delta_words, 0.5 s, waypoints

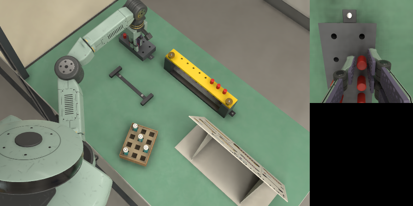R -39 1313 927, 0 100 0, -69 0 -72, 20. Base. Camera 1367, 3 90 43, 100 -3 0

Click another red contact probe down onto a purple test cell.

R right 0 close 20 B500500500
